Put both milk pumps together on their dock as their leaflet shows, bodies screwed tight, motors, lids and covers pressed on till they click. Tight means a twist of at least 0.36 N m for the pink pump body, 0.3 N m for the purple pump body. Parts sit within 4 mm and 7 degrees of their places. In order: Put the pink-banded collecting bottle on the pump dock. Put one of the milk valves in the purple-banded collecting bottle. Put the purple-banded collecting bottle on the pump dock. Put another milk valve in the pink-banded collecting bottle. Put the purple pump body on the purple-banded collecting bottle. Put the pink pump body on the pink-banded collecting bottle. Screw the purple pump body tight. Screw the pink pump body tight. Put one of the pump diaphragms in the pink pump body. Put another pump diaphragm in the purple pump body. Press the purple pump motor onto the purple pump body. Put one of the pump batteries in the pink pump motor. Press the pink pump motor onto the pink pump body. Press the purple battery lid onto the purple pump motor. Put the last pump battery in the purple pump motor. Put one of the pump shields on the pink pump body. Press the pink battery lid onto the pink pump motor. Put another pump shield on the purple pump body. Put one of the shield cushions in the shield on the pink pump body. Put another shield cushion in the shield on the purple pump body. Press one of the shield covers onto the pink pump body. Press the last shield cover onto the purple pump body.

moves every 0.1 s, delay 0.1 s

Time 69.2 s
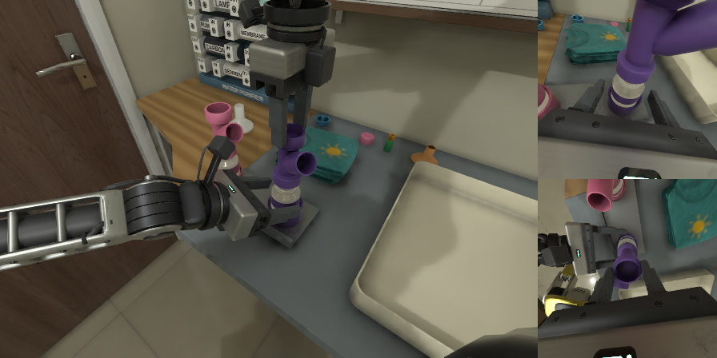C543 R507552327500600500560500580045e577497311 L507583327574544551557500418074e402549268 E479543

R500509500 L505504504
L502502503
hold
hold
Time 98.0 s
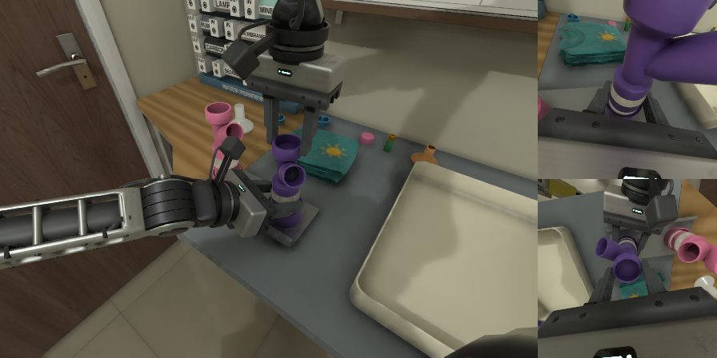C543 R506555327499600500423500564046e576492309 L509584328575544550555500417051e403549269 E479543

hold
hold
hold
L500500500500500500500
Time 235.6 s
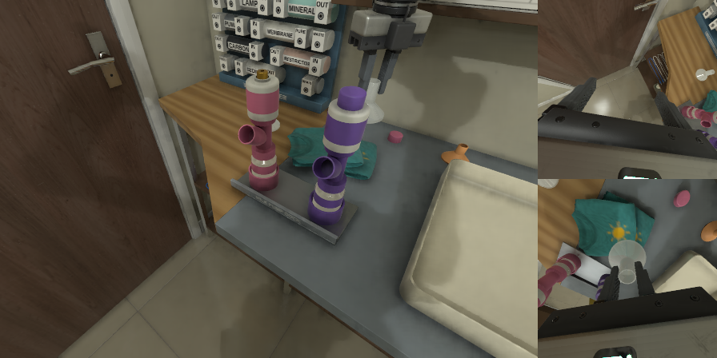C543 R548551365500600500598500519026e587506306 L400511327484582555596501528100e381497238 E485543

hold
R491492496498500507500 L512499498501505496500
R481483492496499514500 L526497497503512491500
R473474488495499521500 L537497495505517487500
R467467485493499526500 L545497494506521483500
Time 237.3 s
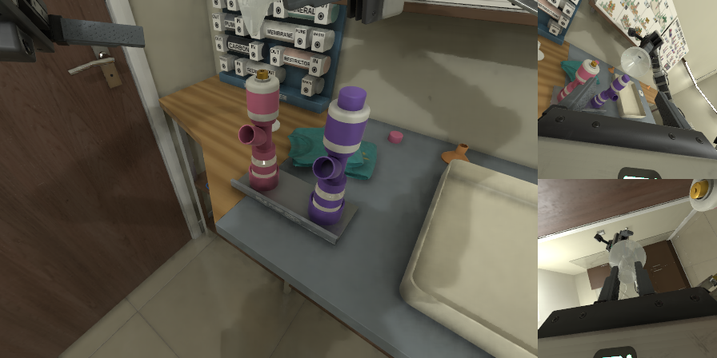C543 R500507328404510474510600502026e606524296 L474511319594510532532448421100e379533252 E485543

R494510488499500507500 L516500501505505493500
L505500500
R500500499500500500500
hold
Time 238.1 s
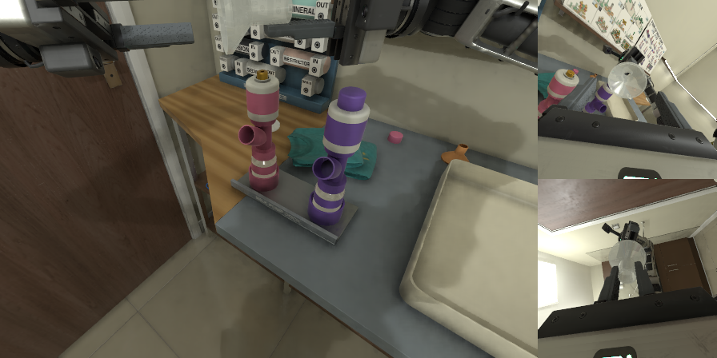C543 R498511324403500474500600500026e607527295 L481511319597500526523450416100e383539257 E485543

L515501503e508502511
L515500504500499500500
L513500503
L510500502
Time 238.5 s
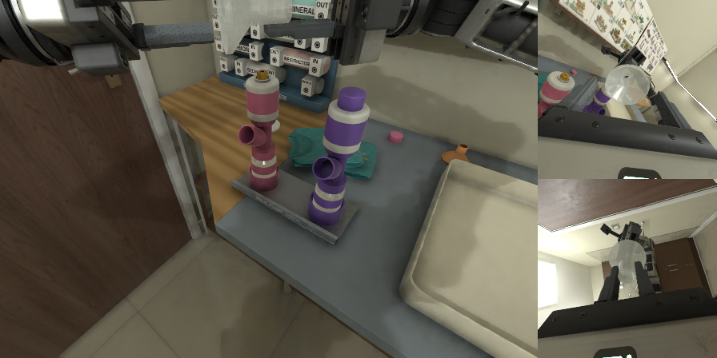C543 R498511324403500474500600500026e607527295 L487511321596500527523450416100e386539262 E485543

L506500502
hold
hold
L500500500500500500460
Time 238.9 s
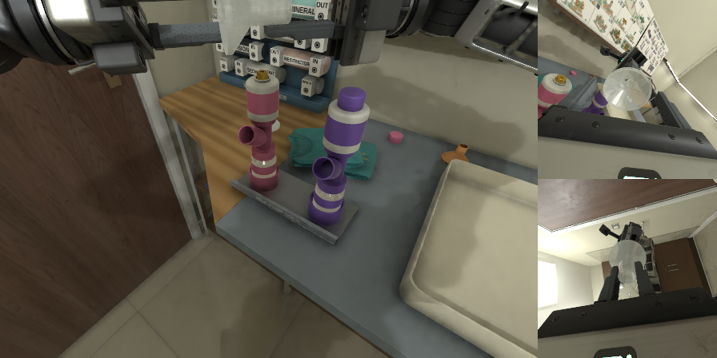C543 R498511324403500474500600500026e607527295 L490511321596500527523450416100e387539263 E485543

L500500500500500500460
L500500500500500500460
L500500500500500500490
L500500500500500500490
L500500500500500500490
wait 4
R500500500500500500526
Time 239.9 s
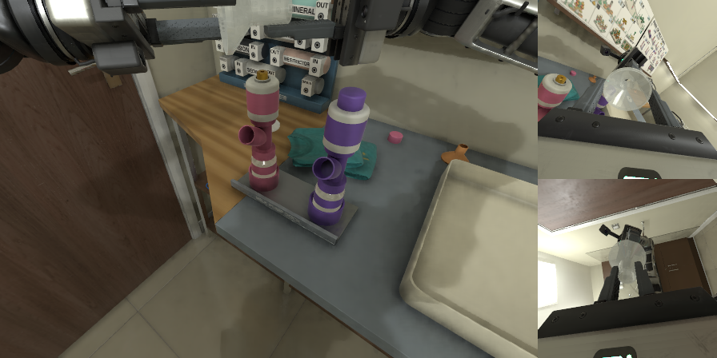C543 R498511324403500474500600500026e607527295 L490511321596500527523450416075e387539263 E485543

hold
hold
hold
R504500501
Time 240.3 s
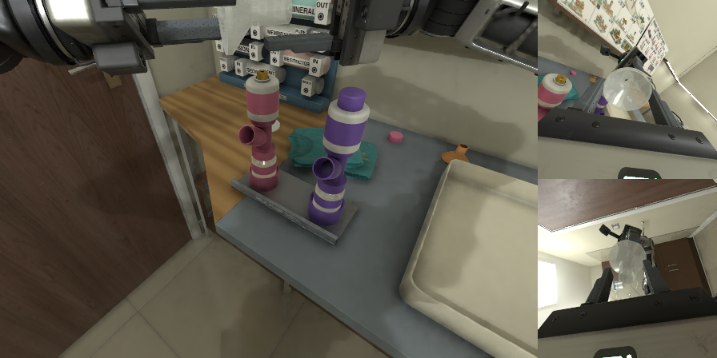C543 R498511324403500474500600500052e607527295 L490511321596500527523450416075e387539263 E485543

R513500504
R523501508500501499500 L497500499
R532503512501502498500 L492500497
R534507518502504493506 L487503496499499501500
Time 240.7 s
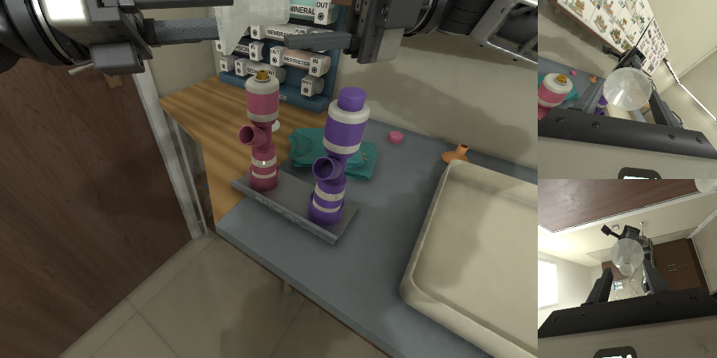C543 R508511327403502476502600501052e611528291 L488511321596500527523450416075e386539261 E485543

R531514525503507487500 L484509497499496504500
R525519529505511481500 L487519499498490510500
R521523531507513477500 L492529501496485516500
R519523528507514476500 L495533502495482519500e491445481
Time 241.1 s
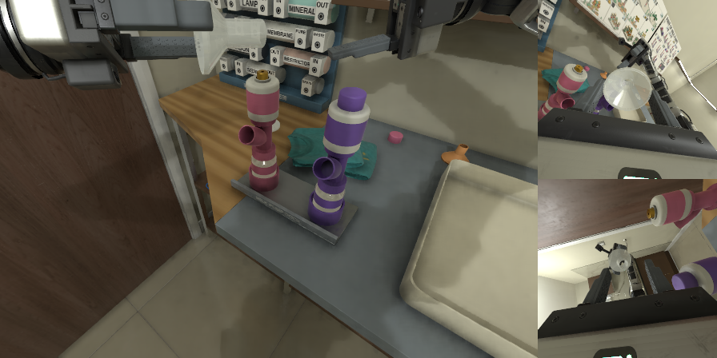C543 R520519339405529492528596506058e612525288 L483519320591515540542452423075e380531254 E485543

R518522523506513478500e501490497 L496532503495482518500e499442486
R519519519506512480500 L496530503495483517500e506448492
R521519516506512480500 L496532502495484518500e512459501
R525522515506513478500 L495533502495482519500
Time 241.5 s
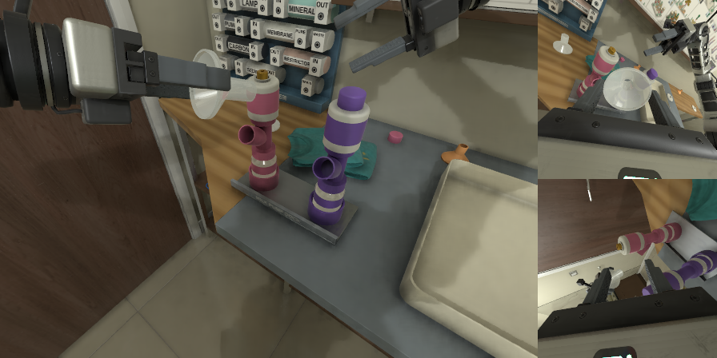C543 R528528348419557513558581505058e613522287 L481533321570541559571463440075e382509250 E485543

R529524515507514477500 L495530503495482517500
R534526515507515475500 L495524503496485514500
R539529515507515474500 L497515501498491510500
R542532516507515475500 L499506500499496505500
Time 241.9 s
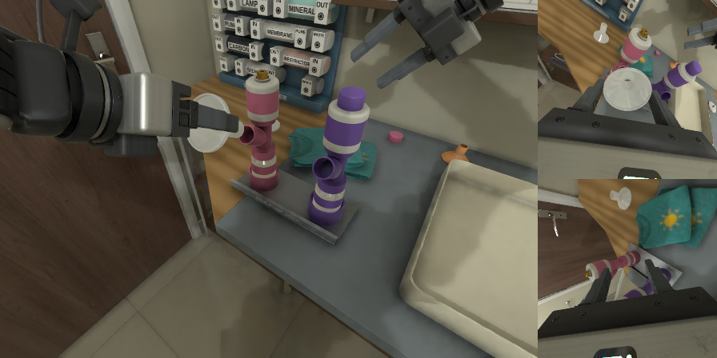C543 R543540355451580535584554496058e614521284 L479544322546557569589478459075e388504257 E485543

R543534519507514476500
R543536521506513478500
R541536524505511480500
R539536527504510483500 L500500500
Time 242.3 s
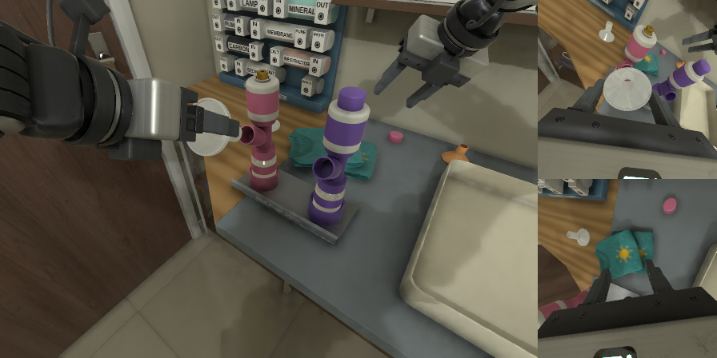C543 R562556364487586549595525482058e615523284 L479544322544558569589479460075e388504257 E485543

R535536531504508486500e494501509
R531536534503507488500
R529535535503506490500
R526535536503505491500
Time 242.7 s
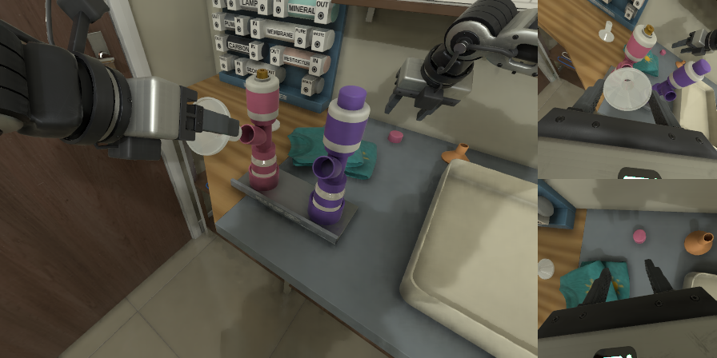C543 R576571378509585553596508472058e612524289 L479544322544558569589479460075e388503257 E485543

R522530533502504493500
R516524527502502495500
R509515517501501497500
R503506507
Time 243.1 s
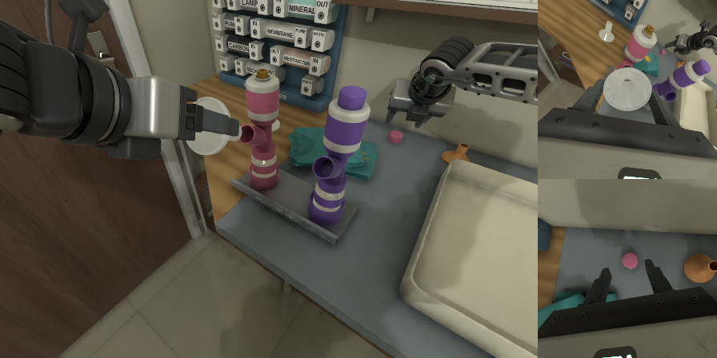C543 R584582390518582554595500468058e606526296 L479544322544558569589479460075e388503257 E485543

R500501502
R500500501501500500500
hold
hold
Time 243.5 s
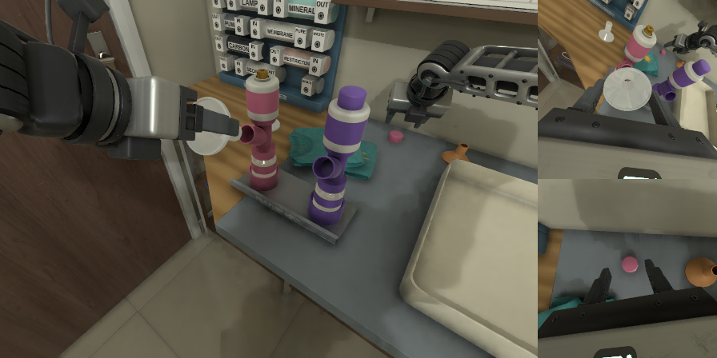C543 R584582390519582554595500467058e606526297 L479544322544558569589479460075e388503257 E485543

R501506504
R503512508
R504517509
R504520508
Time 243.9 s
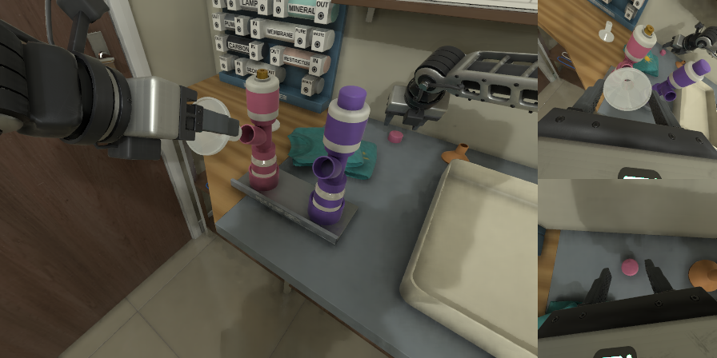C543 R585587393518582554595500467058e604528298 L479544322544558569589479460075e388503257 E485543

R502519505
R501517502
R500512501
R500508500500500500460
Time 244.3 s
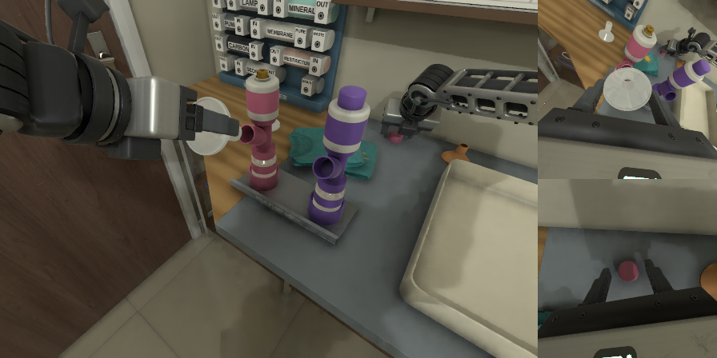C543 R586594395519582554595500467058e602531300 L479544322544558569589479460075e388503257 E485543

R500504500500500500460
R500501500500500500460
R500500500500500500490
R500500500500500500490
R500500500500500500490
R500499499
R500494498
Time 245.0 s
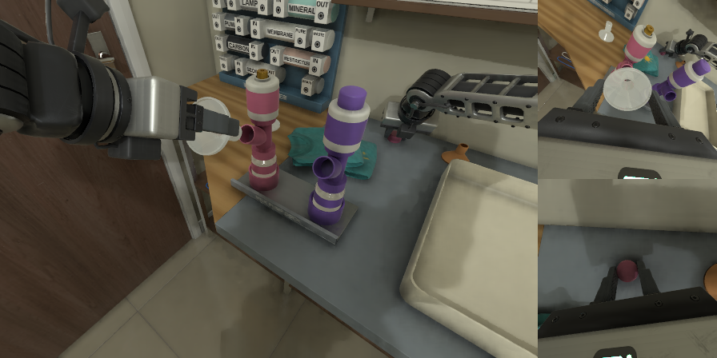C543 R586595395518582554595500468033e602531300 L479544322544558569589479460075e388503257 E485543

R499486496
R496476492
R494467486e509486491
R488462480499499500500
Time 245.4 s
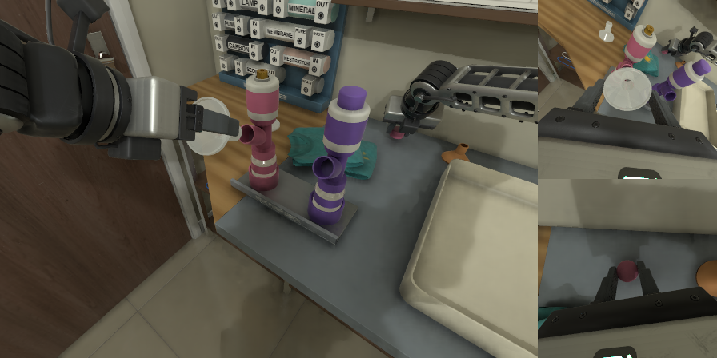C543 R585587392519582555595500468033e605527297 L479544322544558569589479460075e388503257 E485543

R480460476499497500500
R471460475499495500500
R466462474498493500500
R464462474498492500500
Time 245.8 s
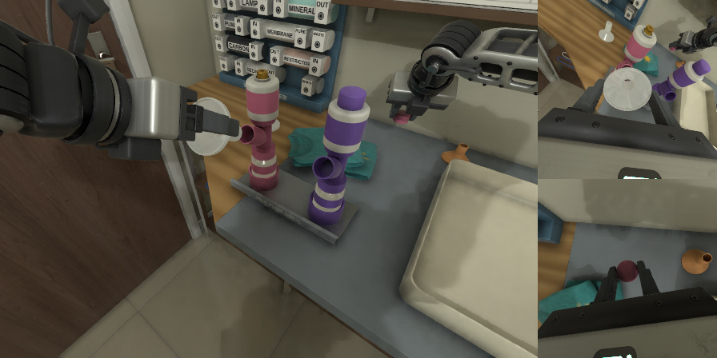C543 R575570381515582555596500473033e609522293 L479544322544558569589479460075e388504257 E485543

R463461474498492500500
R463460474498491500500
R464459474498490500500
R465458475499489501500e494483502
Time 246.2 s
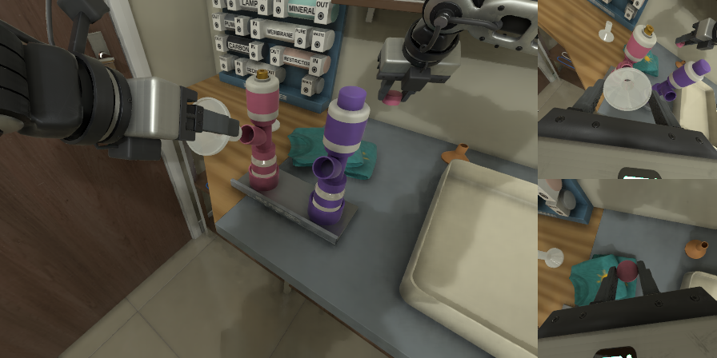C543 R559552370508583555599499486033e608517293 L479544322544558569589479460075e388504257 E485543

R465458475499487501500e492480502
R463459475499486500500
R460461477499485500500
R456466480500484501500
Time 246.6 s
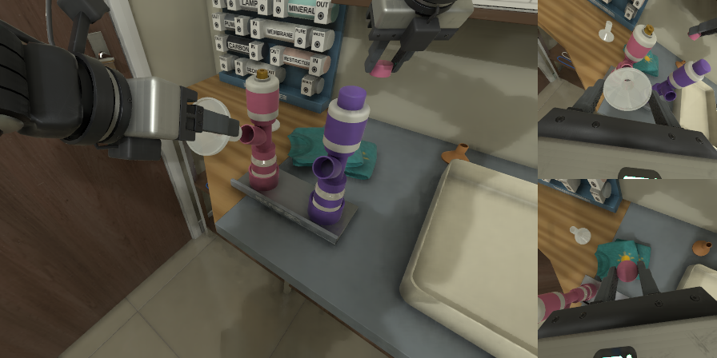C543 R543534359497584554600500506033e603508295 L479544322544558569589479460075e388503257 E485543

R452473482500483501500
R447482486501483500500
R443491491501484501500e472485515
R442501496502485501500
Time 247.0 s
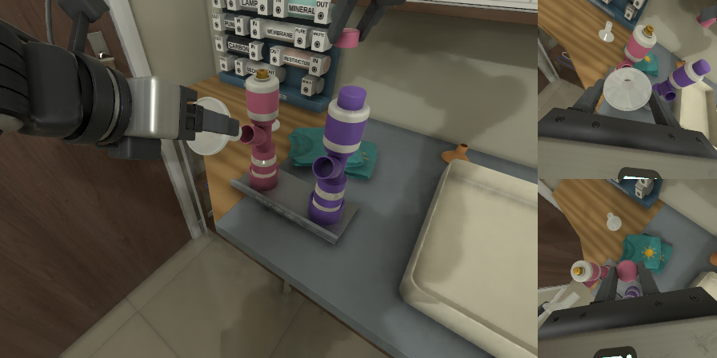C543 R521523351483584552595500531033e592501301 L479544322544558569589479460075e388503257 E485543

R444507498502487501500
R454509500502490501500
R467508501501493501500
R483504500
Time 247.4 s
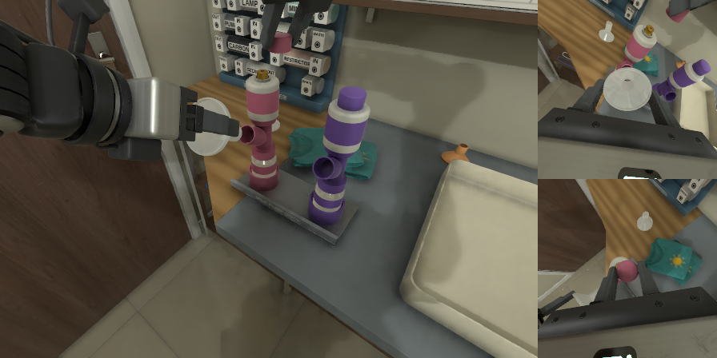C543 R499526351473582550588500547033e580500307 L479544322544558569589479460075e388504257 E485543

R495501500
R500500500
hold
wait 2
R501500500
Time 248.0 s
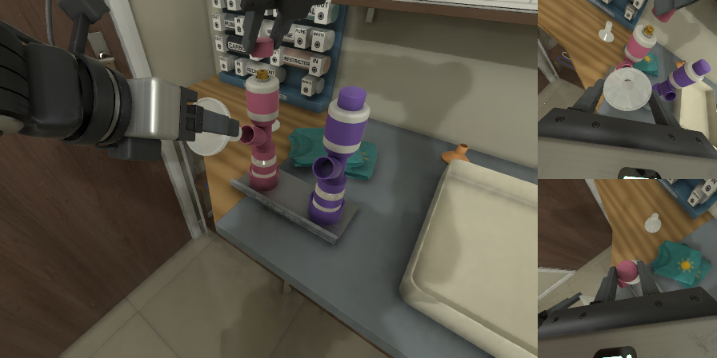C543 R496527351472582550587500548033e579500307 L479544322544558569589479460075e388504257 E485543

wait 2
R500502500
R500504500501500500500
R500507501
R500510501
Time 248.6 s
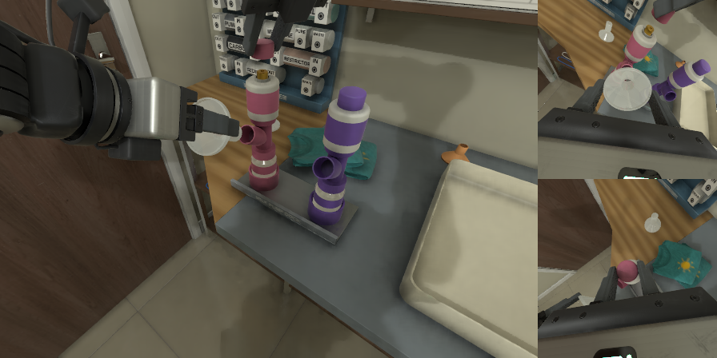C543 R496528351472582551587500549033e580501308 L479544322544558569589479460075e388504257 E485543

R500513501
R500514501
R500513500
R500512500
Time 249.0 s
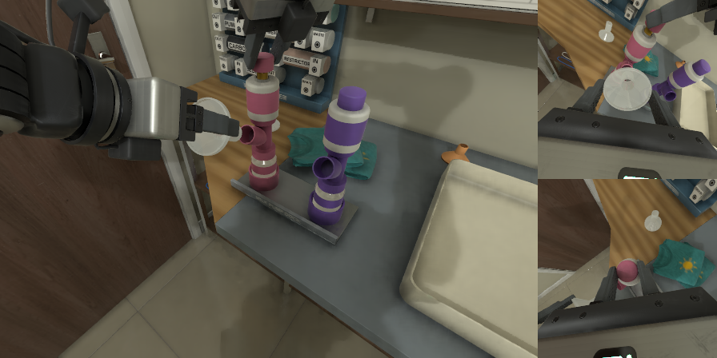C543 R496534351472582551588500548033e580504308 L479544322544558569589479460075e388504257 E485543

R500510500
R500507500
R501507500
R501508500
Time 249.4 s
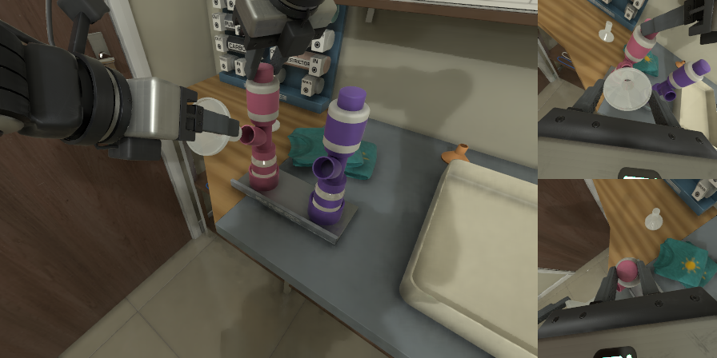C543 R496536351472581551587500549033e581505309 L479544322544558569589479460075e388504257 E485543

hold
R500508500
hold
hold
R501504500497500499500
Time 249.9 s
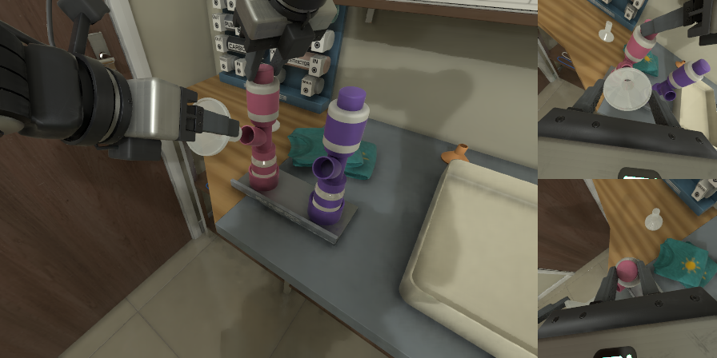C543 R496537351472581552587500548033e581505309 L479544322544558569589479460075e388504258 E485543

R501501499496500498524e498495499
R500500499
hold
hold
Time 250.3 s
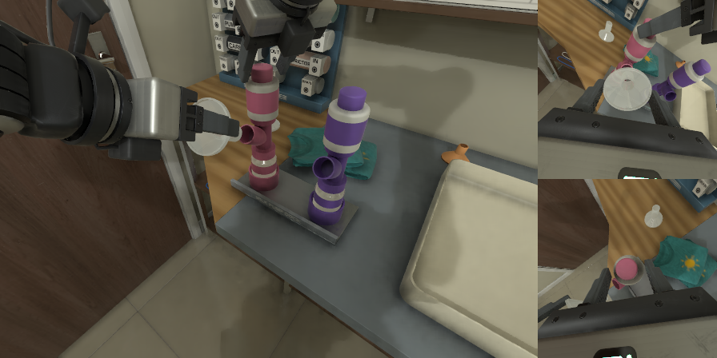C543 R496537351473583549587500548057e580503308 L479544322544558569589479460075e388504257 E485543

R500498500
R501490499
R502480499500501501500
R503468502498505504500
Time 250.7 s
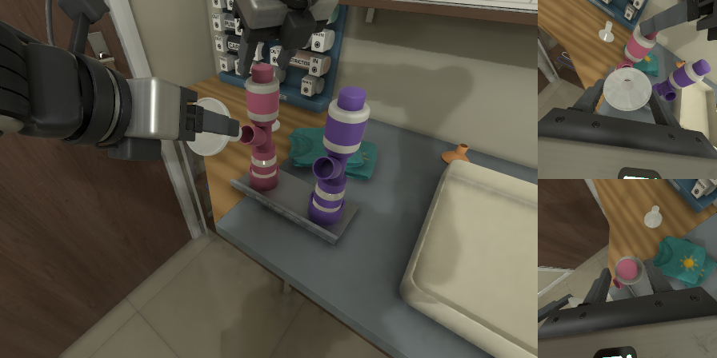C543 R497532350473583549588501548057e580502308 L479544322544558569589479460075e388504257 E485543

R504460506495510507472
R505460512492516511500
R507465518490521514500
R507477524489523516500
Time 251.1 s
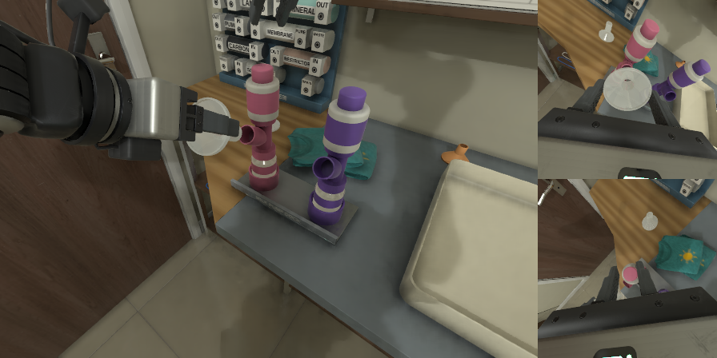C543 R499515356471584546595519525029e577497307 L479544322544558569589479460075e388504257 E485543

R508490527489524517500
R508503528488525516500
R508512528487525515500
R507522527487525515500e500510505
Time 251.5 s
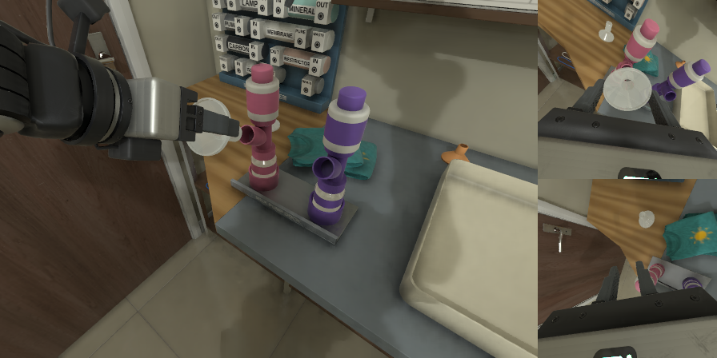C543 R502515368466584542589543484029e575500309 L479544322544558569589479460075e388504257 E485543

R507528527487525515500
R508534525487525515500
R507539523487525515500
R506542521486525514500
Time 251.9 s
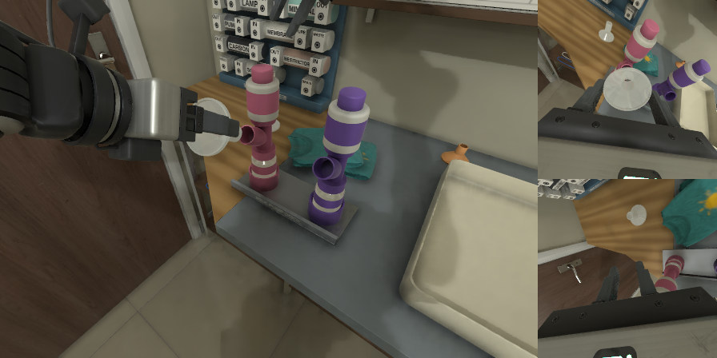C543 R505530379462584538563553443029e576507311 L479544322544558569589479460075e388504257 E485543

R505544519486524514500
R503545516486524513500
R502545512485525513500
R500545508485525513500
